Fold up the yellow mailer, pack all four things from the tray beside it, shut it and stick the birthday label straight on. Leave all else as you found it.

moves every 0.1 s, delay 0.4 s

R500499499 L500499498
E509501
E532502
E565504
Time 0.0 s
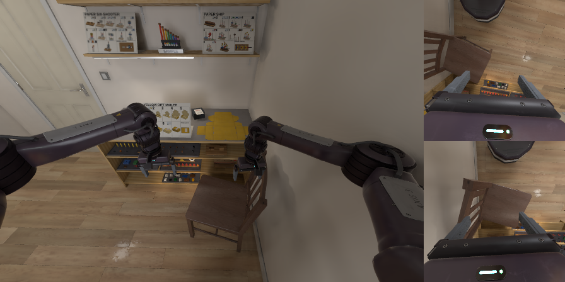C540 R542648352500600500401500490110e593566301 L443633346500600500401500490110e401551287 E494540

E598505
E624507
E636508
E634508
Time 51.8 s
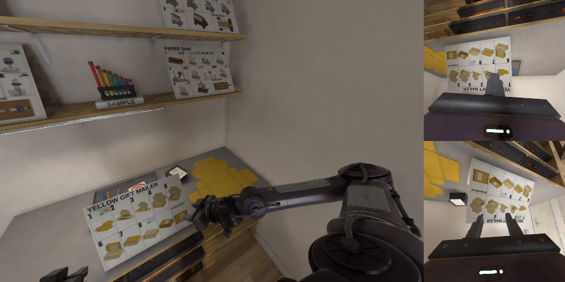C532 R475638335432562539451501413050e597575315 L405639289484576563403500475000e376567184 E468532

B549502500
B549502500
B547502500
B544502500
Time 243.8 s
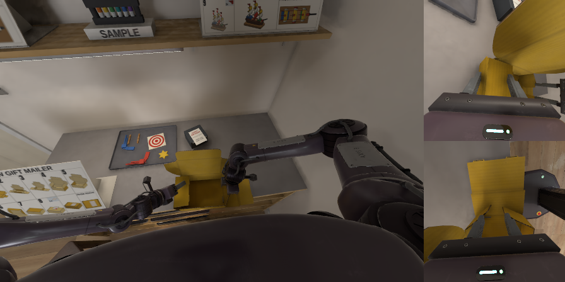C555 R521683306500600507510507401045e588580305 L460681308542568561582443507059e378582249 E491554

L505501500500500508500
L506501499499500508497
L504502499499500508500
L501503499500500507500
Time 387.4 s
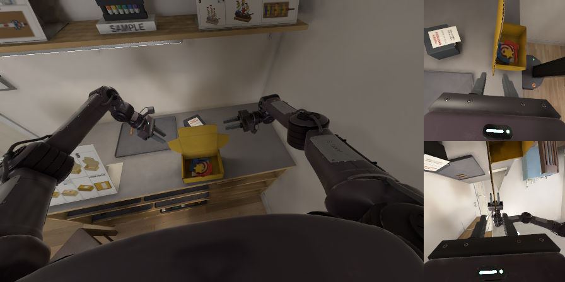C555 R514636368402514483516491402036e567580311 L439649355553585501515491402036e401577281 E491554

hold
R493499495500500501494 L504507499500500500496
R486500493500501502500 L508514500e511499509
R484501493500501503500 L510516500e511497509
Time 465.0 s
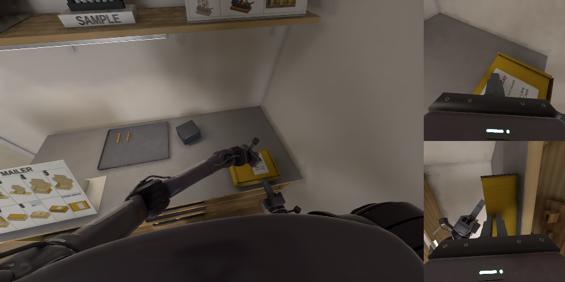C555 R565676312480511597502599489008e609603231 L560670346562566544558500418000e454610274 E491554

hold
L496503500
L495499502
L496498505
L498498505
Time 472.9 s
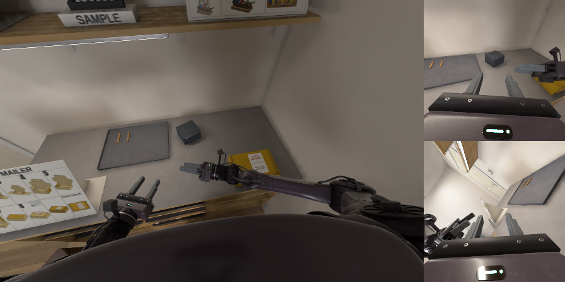C555 R465644315401500514510574566050e596607275 L440633296516530594599500483058e371570215 E491554

R462501498509486495500 L473500488502492500500
R463501498509487495500 L472500489502492500500
R463501498510487496500 L473500489503493500500
R466502498509488496500 L475500489503493500500
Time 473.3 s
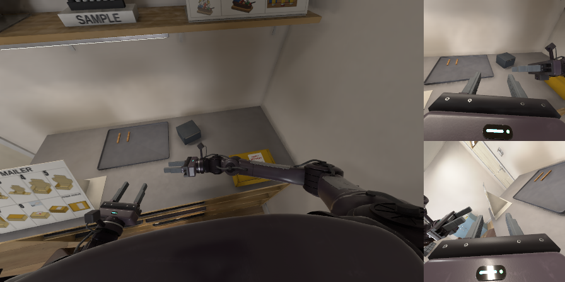C555 R446645314401508492499562579050e577606292 L426634291504527596600500496060e371566214 E491554

R480500499506493497500 L485500493
hold
hold
R503499499500500500500 L503498499
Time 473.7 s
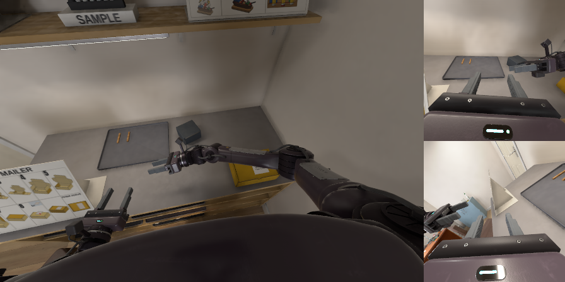C555 R429646313405516474485550585050e557600302 L414634286494523597600500507060e371564213 E491554

R501499499
hold
B500505500
B499515500
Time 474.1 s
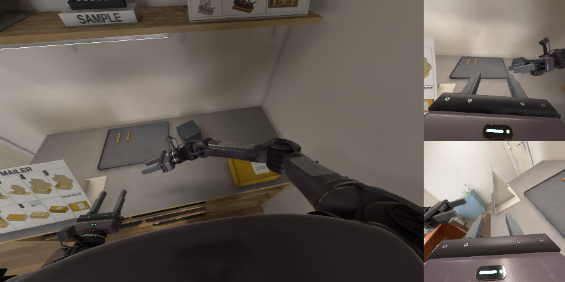C555 R426646313406519471483547586050e555599303 L411634285491522597600500509060e371564213 E491554

B498525500
B498534500
B498541500
B497547500
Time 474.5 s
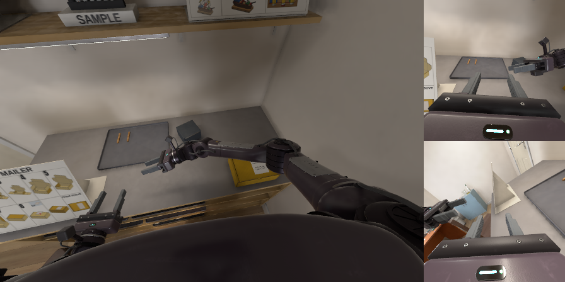C555 R425646313406519470483548586050e553599302 L411634285491523597600500509060e369564212 E491554

B496551500
B496553500
B497552500
B497550500
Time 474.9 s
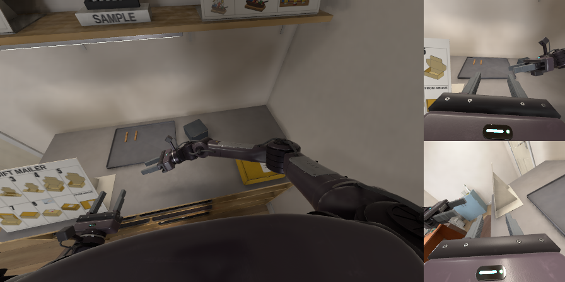C555 R425646313406519470483548586050e552599302 L411634285491523597600500509060e368564212 E491554

B497546500
B497539500
B498531500
B499522500
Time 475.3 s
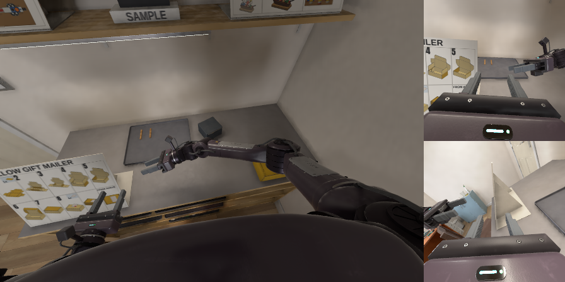C555 R425646313407520470483548586050e553599302 L411634285491522597600500509060e369564213 E491554

B499512500
hold
hold
hold
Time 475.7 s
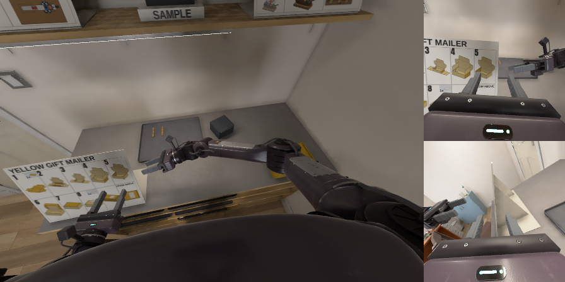C555 R426646314407520470483548586050e557599303 L412634286491523597600500509060e372564213 E491554

hold
hold
hold
hold
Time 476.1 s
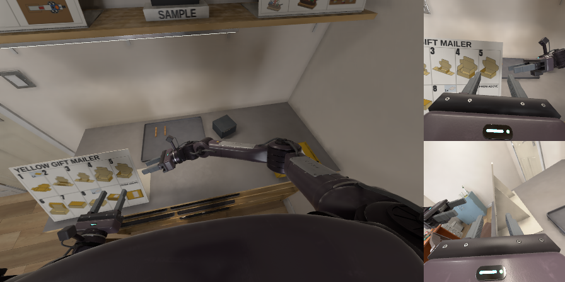C555 R426646314406519470483548586050e556599303 L412634285491523597600500509060e371564213 E491554

hold
hold
hold
R489501496500500500490
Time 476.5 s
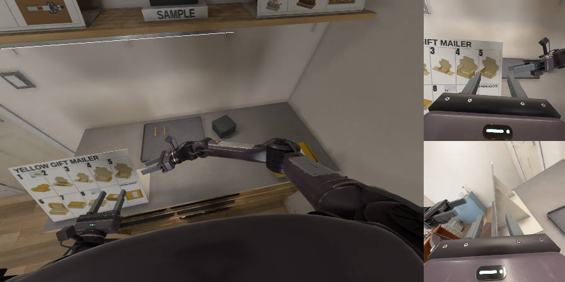C555 R425646313407520470483548586050e555599303 L411634285491523597600500509060e371564213 E491554

R477504493
R473505491
R474504492
R475504492
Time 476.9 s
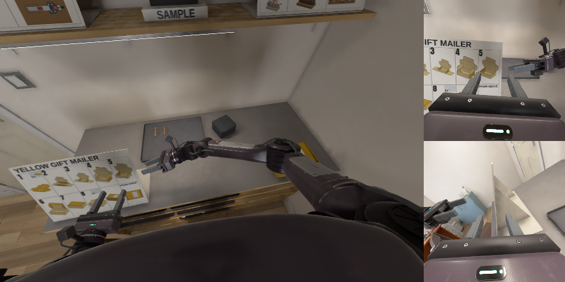C555 R425646313406520471483548586050e553600302 L411634285491523597600500509060e371564213 E491554

R477504492
R486502494
hold
hold
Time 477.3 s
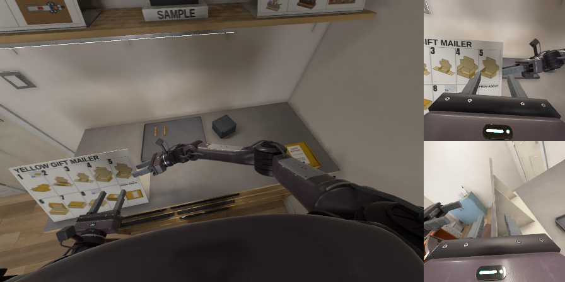C555 R414648310407519470482548586040e544600301 L411634285491523597600500509060e371564213 E491554

hold
hold
hold
R502499498
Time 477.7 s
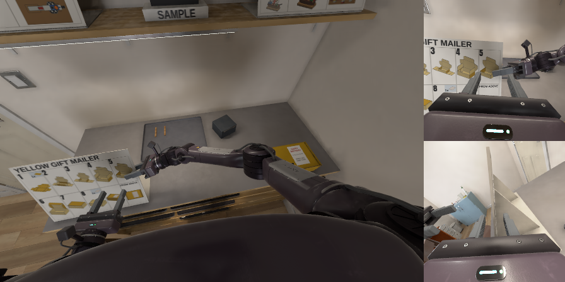C555 R408650308407520470483548586040e537600299 L411634285491523597600500509060e371564213 E491554

hold
hold
hold
R502499499500500500493
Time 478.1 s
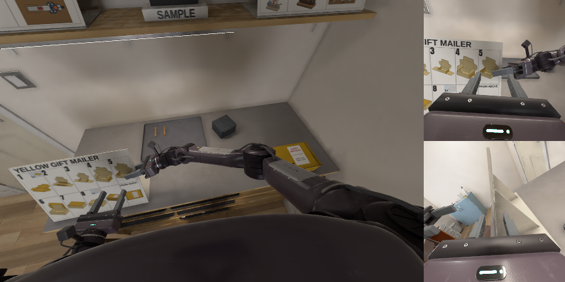C555 R408650308406520470483548586040e537600299 L411634285491523597600500509060e371564213 E491554

hold
hold
hold
R501499499500500501493
hold
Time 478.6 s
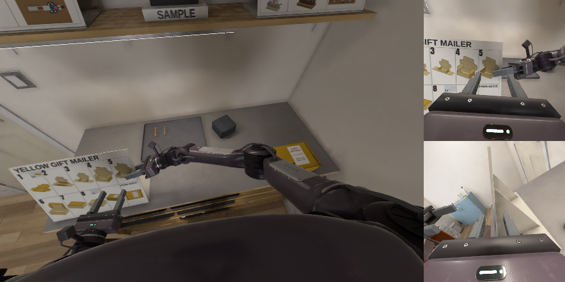C555 R408650308406520470483548586039e537600299 L411634285491523597600500509060e371564213 E491554

R501499499500500500493
hold
R501498499501500500493
hold
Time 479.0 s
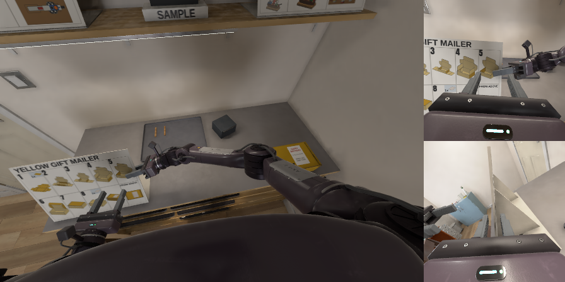C555 R408650308406519470483548586026e537601299 L411634285491523597600500509060e371564213 E491554

R502499499500500500495
hold
R501499499500500500497
hold
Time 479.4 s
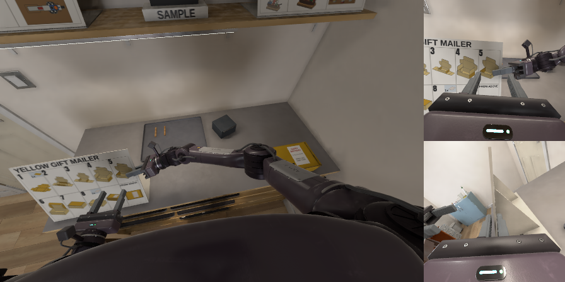C555 R408649308406519471483547586012e537600299 L411634285491523597600500509060e371564213 E491554

R501500500
hold
hold
R506500500
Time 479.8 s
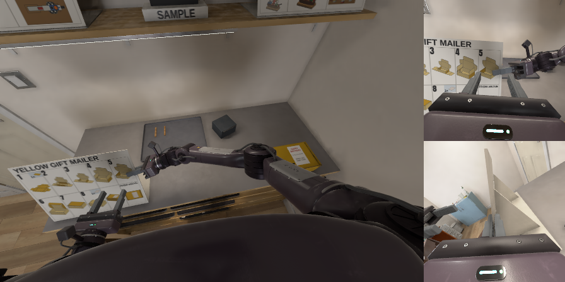C555 R408649308407519470482548586003e537600299 L411634285491523597600500509060e371564213 E491554

R512499501
R515500502
R516499502
R521499503
R528499505
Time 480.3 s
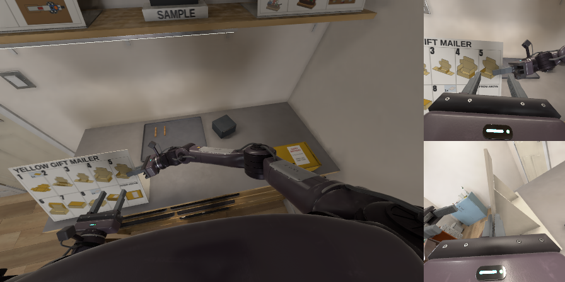C555 R409649308407519470482548586003e538600299 L411634285491523597600500509060e371564213 E491554

R531499506
R532498506
R531499505
R530499505
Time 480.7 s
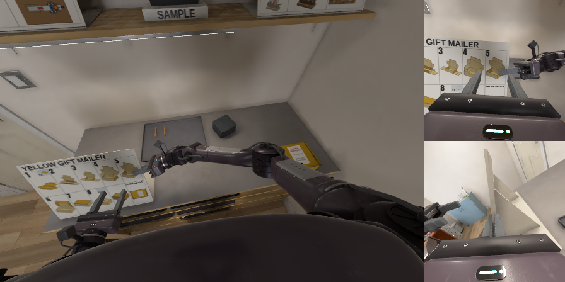C555 R415649310406519471483548586003e545601300 L411634285491523597600500509060e371564213 E491554

R529499505
R529499506
R530499506
R530499505
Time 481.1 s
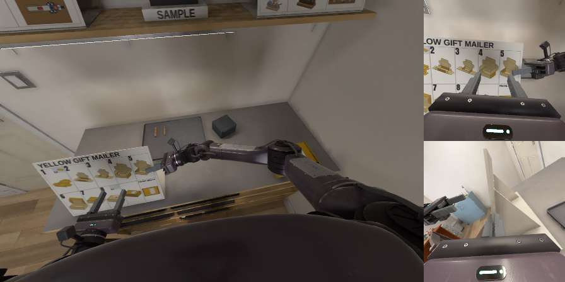C555 R430649313406519471483548586003e560600302 L411634285491523597600500509060e371564213 E491554

R530499505
R530499505
R531499505
R531498506
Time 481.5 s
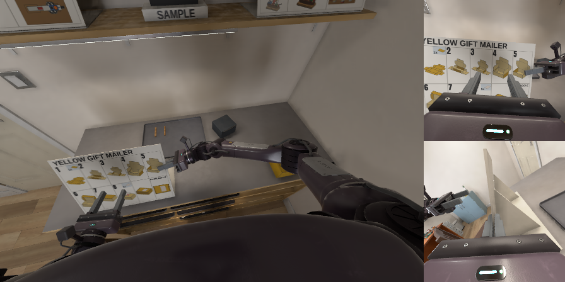C555 R443649316406519471483548586003e571598302 L411634285491523597600500509060e371564213 E491554

R531498506
R530499505
R530500505
R529500505
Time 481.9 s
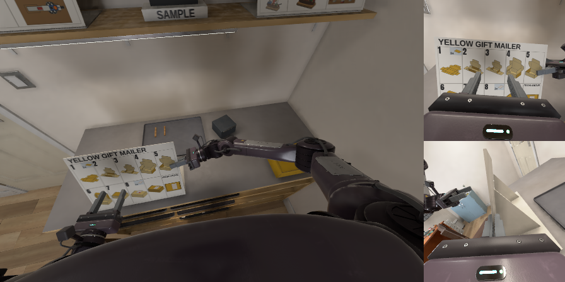C555 R456649319406519471483548586003e580595301 L411634285491523597600500509060e371564213 E491554

R529500505
R530500506
R531500506
R530500505
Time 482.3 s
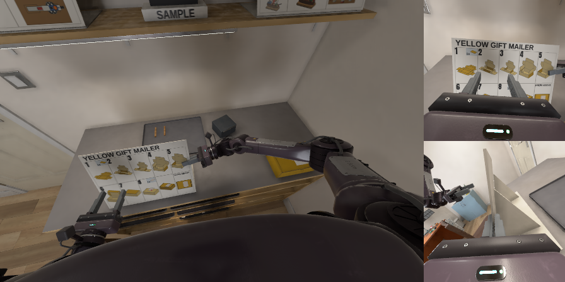C555 R469649321406519471483548586003e588592299 L411634285491523597600500509060e371564213 E491554

R529500505
R529500506
R530500507
R530500506
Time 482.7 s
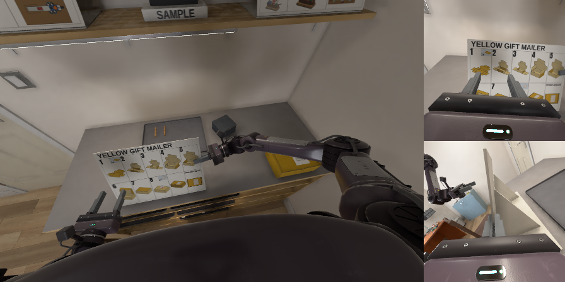C555 R480649324406519470483548586003e593589297 L411634285491523597600500509060e371564213 E491554

R530500505
R530500505
R530499505
R529499505
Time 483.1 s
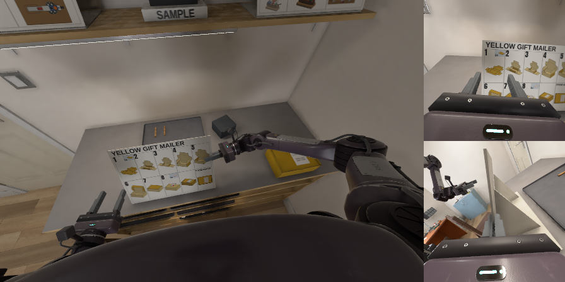C555 R494649327406519471483548586003e600585295 L411634285491523597600500509060e371564213 E491554

R523499504
R518500503
R516500502
R515500502
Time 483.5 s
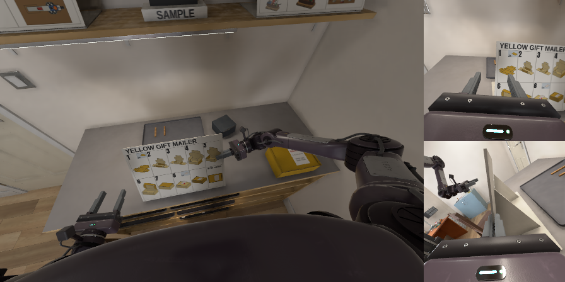C555 R507649330406519471483548586003e604581293 L411634285491523597600500509060e370564213 E491554

R510500501502500500500
hold
hold
hold
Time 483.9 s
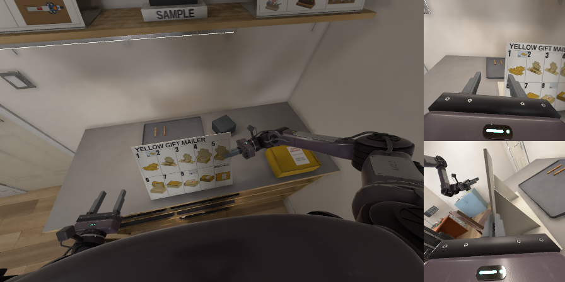C555 R514649332406519471483548586003e605580293 L411634285491523597600500509060e370564213 E491554

R500500499500500500537
hold
hold
hold
hold
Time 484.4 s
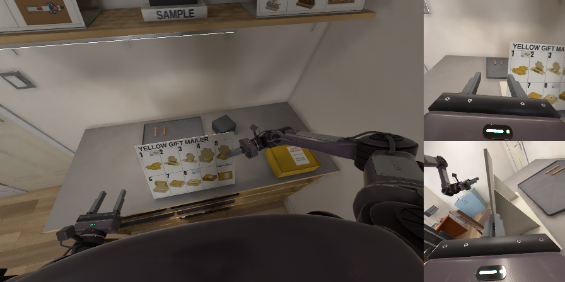C555 R517649332406519471483548586003e605579293 L411634285491523597600500509060e370564213 E491554

hold
hold
hold
hold
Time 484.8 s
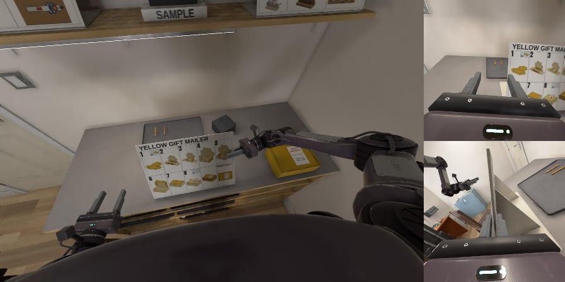C555 R516649332406519471483548586025e605579292 L411634285491523597600500509060e370564213 E491554

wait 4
R500500499
hold
hold
R500499499
R502499500501500500505
R510497502
R518495504
R522494505
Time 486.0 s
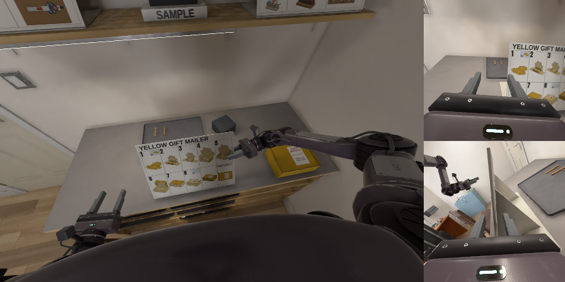C555 R516649332406519471483548586040e605579293 L411634285491523597600500509060e370564213 E491554

R523494506
R523495506
R520495505500501500525
R516496500501507499500
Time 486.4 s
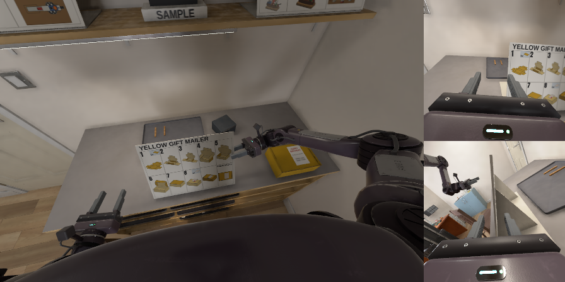C555 R521648334406519471483547587045e606578292 L411634285491523597600500509060e370564213 E491554

R511495495504514497500
R510495491505517496500
R511494492505518496500
R511495493505518497500
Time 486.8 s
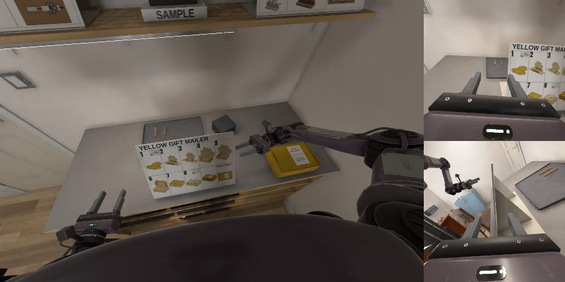C555 R531646336405520476487547588070e610574289 L411634285491523597600500509060e370564213 E491554

R511495493505518497500
R511494493505518496500
R511493493505517496500
R511493492505517497500
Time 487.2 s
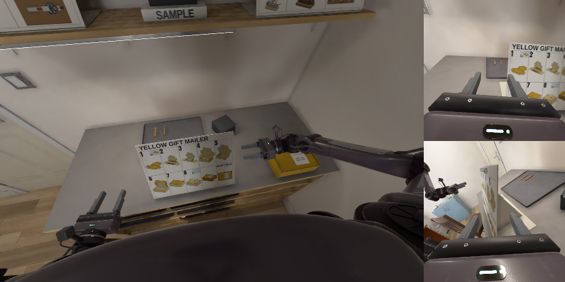C555 R535644334404526500511541591070e620572276 L411634285491522597600500509060e370564213 E491554

R511494492505518497500
R511494493505518497500
R511494492505518497530
R510495491505517497500
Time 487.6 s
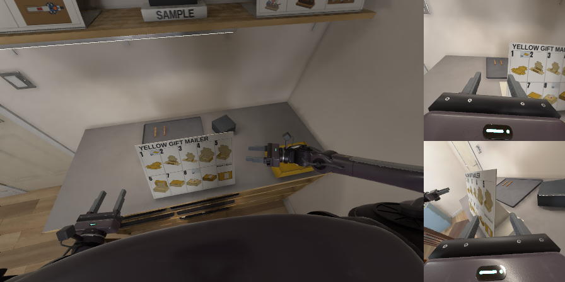C555 R541641331410531530540531586070e627561261 L411634286491523597600500509060e370564213 E491554

R508497491505517497500
R508497491505518496500
R508496490505518496500
R508495489505517497500
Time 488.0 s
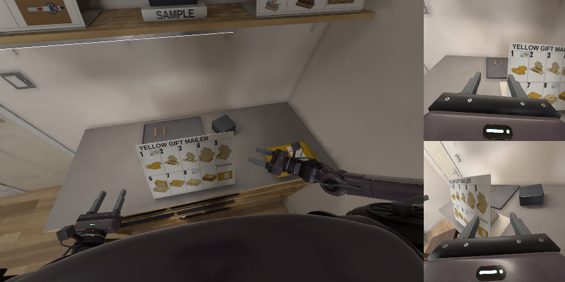C555 R546639328423532556563523574070e629554256 L411634286491523597600500509060e370564213 E491554

R507495489505517497500
R508495490505518497500
R508496489505518497500
R509496489505518496500
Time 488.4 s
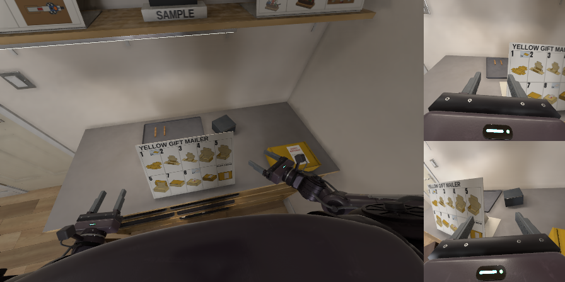C555 R549638324443531576582514555100e629555256 L411634286491523597600500509060e370564213 E491554

R508496490505517496500
R506496491504513497500
R504497493503509499500e494524497
R503497495503508499500e496520487
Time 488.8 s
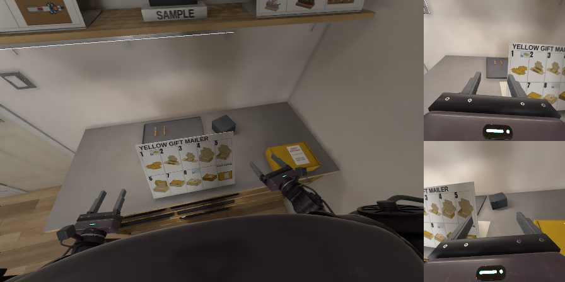C555 R553636320464528589593507535100e628562257 L411634286491523597600500509060e370564214 E491554

R502497495502507499500e497519478
R504497495502507499500e498516474
R504498496502504499500e498509482
hold
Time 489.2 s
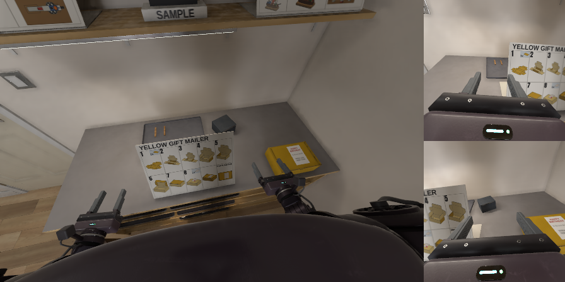C555 R555635317482525595598502518100e625574258 L411634286491523597600500509060e370563213 E491554

hold
R500500500500500500500
E502500
E513499
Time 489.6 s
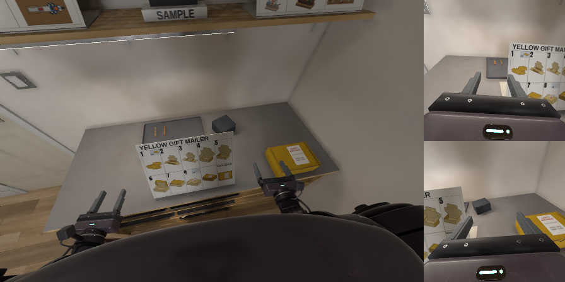C555 R556634315490522597600500510100e624581249 L411634286491523597600500509060e370564214 E491554

E536496
E566494
E596491
E622489
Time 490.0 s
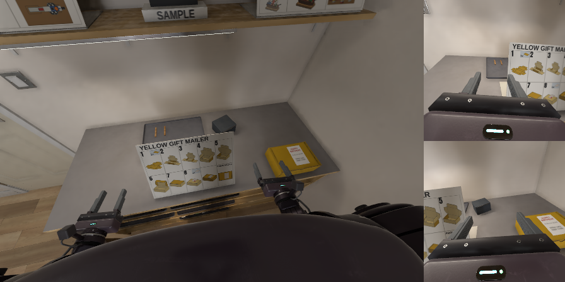C555 R558634314492523597600500508100e625581247 L411634287493523597600500508060e370564215 E492554

E642486
E655485
E660485
E656486
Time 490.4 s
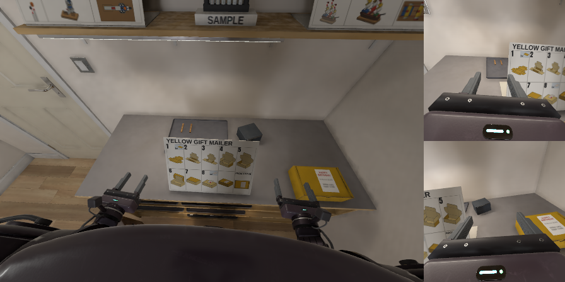C553 R584635288527523594596500473100e622581201 L437635314528523593596500472060e373565262 E513552

E644487
E625488
E599490
E568493
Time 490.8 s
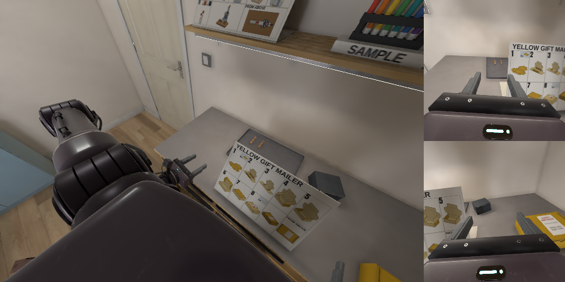C549 R601636221580523555557500418100e576583129 L505636334581523555556500417060e422566335 E552549

hold
hold
hold
hold
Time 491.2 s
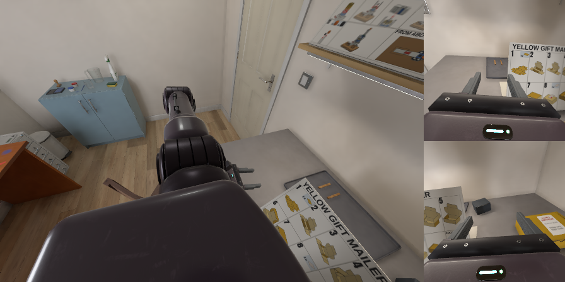C547 R586637175597523512512500401100e521584105 L553637320597523511512500401060e479567358 E580546

hold
hold
hold
E496501
